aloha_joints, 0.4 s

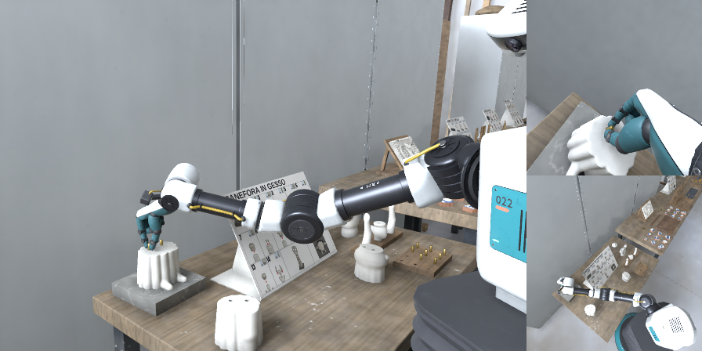R joints 57 39 46 5 -66 31, 576 -673 145, 4 -4 -100, 57 -82 6, 0, tips 16 37 124, 17 55 125, 7 45 63, -10 43 56, -22 42 51. Torso joints 256. Base. Camera 679 437 585, -35 -91 -22, -93 36 1
[0.995, 0.674, 0.797, 0.079, -1.150, 0.536, 0.00, 0.016, 0.037, 0.124, 0.017, 0.055, 0.125, 0.007, 0.045, 0.063, -0.010, 0.043, 0.056, -0.022, 0.042, 0.051, 0.256, 0.000, 0.000, 0.000]

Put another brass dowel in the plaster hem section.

[0.998, 0.676, 0.809, 0.080, -1.164, 0.535, 0.06, 0.016, 0.029, 0.124, 0.016, 0.063, 0.125, 0.007, 0.045, 0.064, -0.010, 0.043, 0.057, -0.022, 0.042, 0.051, 0.256, 0.000, 0.000, 0.000]
